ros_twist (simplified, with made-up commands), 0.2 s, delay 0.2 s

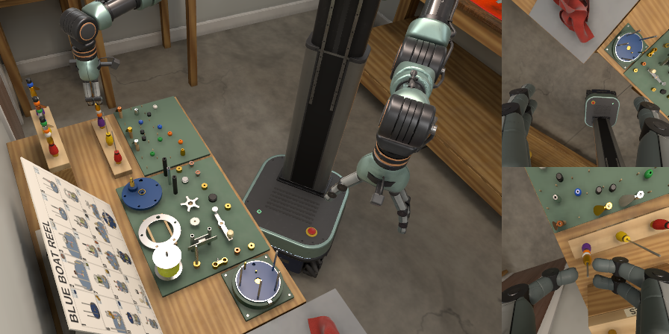R 462 -566 127, 0 0 -100, 81 59 0, 16, tips 0 -17 129, 12 16 130, -12 16 131. L 657 236 311, 0 0 -100, 0 -100 0, 126, tips 0 75 145, 12 -74 147, -12 -74 147. Base. Camera 1242 185 1007, -63 -21 -75, -39 92 7

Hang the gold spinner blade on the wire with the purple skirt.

right_twist: {linear: {x: -0.101, y: 0.130, z: -0.035}, angular: {x: 0.02, y: -0.02, z: -0.78}}
right_gripper: {position: 0.016}
right_thumb: {thumb_x: 0.000, thumb_y: 0.000, thumb_z: 0.000}
right_index: {index_x: 0.000, index_y: 0.000, index_z: 0.000}
right_middle: {middle_x: 0.000, middle_y: 0.000, middle_z: 0.000}
left_twist: {linear: {x: -0.002, y: 0.000, z: 0.001}, angular: {x: 0.00, y: 0.00, z: 0.00}}
left_gripper: {position: 0.126}
left_thumb: {thumb_x: 0.000, thumb_y: 0.000, thumb_z: 0.000}
left_index: {index_x: 0.000, index_y: 0.000, index_z: 0.000}
left_middle: {middle_x: 0.000, middle_y: 0.000, middle_z: 0.000}
cmd_vel: {linear: {x: 0.000, y: 0.000}, angular: {z: 0.00}}
